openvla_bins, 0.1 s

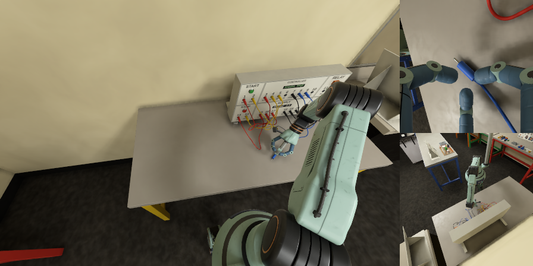R 417 112 825, -40 81 42, 56 -14 82, 24, tips 0 -20 132, 17 10 132, -17 10 133. Base. Head -9 54. Camera 762, 0 -58 -81

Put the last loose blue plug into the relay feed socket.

128 131 131 128 129 128 42 128 128 128 128 128 128 128 128 128 128 128 128 128 128
